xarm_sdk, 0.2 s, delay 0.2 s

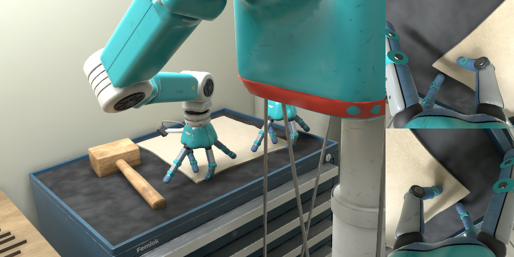R 386 -193 14, 0 -1 -100, -100 7 0, 37, tips 0 -25 123, 96 0 109, 0 25 123, -96 0 109. L 400 70 17, 1 0 -100, 100 -7 1, 35, tips 0 25 123, 96 0 108, 0 -24 123, -96 0 108. Camera -422 676 516, 76 -55 -35, -61 -79 -8
right.set_servo_cartesian([385.9, -193.1, 13.7, 179.8, -0.4, -93.9])
right.set_gripper_position(249)
right.move_thumb(0.0, -25.0, 122.7)
right.move_index(95.5, 0.0, 109.1)
right.move_middle(0.0, 25.4, 123.1)
right.move_ring(-95.5, 0.0, 109.1)
left.set_servo_cartesian([400.3, 70.0, 17.2, 179.5, 0.0, 85.9])
left.set_gripper_position(237)
left.move_thumb(0.0, 24.8, 123.0)
left.move_index(96.4, 0.0, 108.4)
left.move_middle(0.0, -23.7, 122.7)
left.move_ring(-96.4, 0.0, 108.4)

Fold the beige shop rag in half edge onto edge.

right.set_servo_cartesian([385.8, -192.8, 11.8, 179.8, -0.5, -93.9])
right.set_gripper_position(260)
right.move_thumb(0.0, -25.7, 122.9)
right.move_index(96.4, 0.0, 108.4)
right.move_middle(0.0, 26.2, 122.8)
right.move_ring(-96.4, 0.0, 108.4)
left.set_servo_cartesian([400.1, 70.0, 15.2, 179.4, 0.0, 85.9])
left.set_gripper_position(257)
left.move_thumb(0.0, 25.3, 123.0)
left.move_index(96.3, 0.0, 108.6)
left.move_middle(0.0, -25.5, 122.7)
left.move_ring(-96.2, 0.0, 108.6)
